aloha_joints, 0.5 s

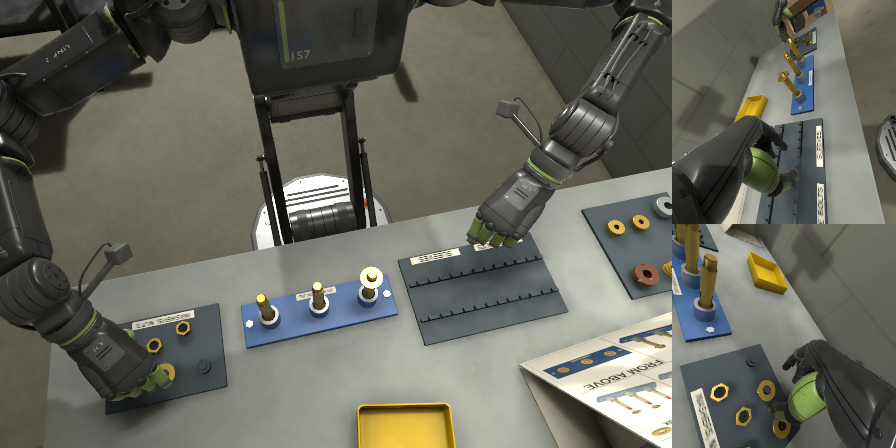R joints 55 70 -59 89 93 -53 -24, 512 -375 79, -1 0 -100, 82 57 0, 34, tips 15 13 124, 15 81 126, 6 43 74, -10 40 66, -22 39 60. L joints 99 68 -108 118 98 -44 -15, 420 203 123, 0 0 -100, -50 87 0, 19, tips 15 -23 124, 15 -71 125, 6 -43 74, -10 -40 65, -21 -39 60. Torso joints 437. Base. Camera 693 -129 786, -46 12 -88, 23 97 1
[1.724, 1.190, -1.877, 2.057, 1.702, -0.769, -0.265, 0.19, 0.015, -0.023, 0.124, 0.015, -0.071, 0.125, 0.006, -0.043, 0.074, -0.010, -0.040, 0.065, -0.021, -0.039, 0.060, 0.960, 1.221, -1.031, 1.558, 1.622, -0.925, -0.412, 0.35, 0.015, 0.013, 0.124, 0.015, 0.081, 0.126, 0.006, 0.043, 0.074, -0.010, 0.040, 0.066, -0.022, 0.039, 0.060, 0.437, 0.000, 0.000, 0.000]

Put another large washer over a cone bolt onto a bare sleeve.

[1.724, 1.191, -1.877, 2.056, 1.702, -0.769, -0.266, 0.20, 0.015, -0.023, 0.124, 0.015, -0.071, 0.125, 0.006, -0.044, 0.074, -0.010, -0.040, 0.065, -0.021, -0.039, 0.060, 0.925, 1.206, -1.038, 1.535, 1.615, -0.884, -0.435, 0.36, 0.015, 0.013, 0.125, 0.015, 0.081, 0.126, 0.006, 0.043, 0.073, -0.010, 0.040, 0.065, -0.021, 0.039, 0.060, 0.437, 0.000, 0.000, 0.000]
